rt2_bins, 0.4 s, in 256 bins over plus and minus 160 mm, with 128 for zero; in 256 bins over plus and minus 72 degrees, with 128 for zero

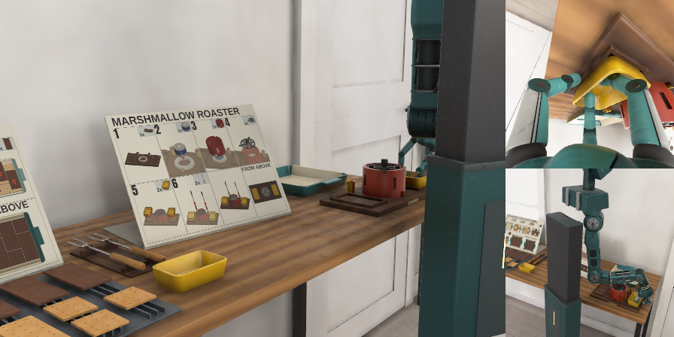R 364 -194 43, 20 33 -92, -45 87 22, 30, tips 0 -25 152, 20 11 152, -20 11 152. Base. Camera -1020 910 408, 90 -39 -20, -40 -92 0

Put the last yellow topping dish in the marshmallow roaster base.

0 129 129 140 127 128 128 206 128 130 129 126 127 129 130 127 129 128 128 128
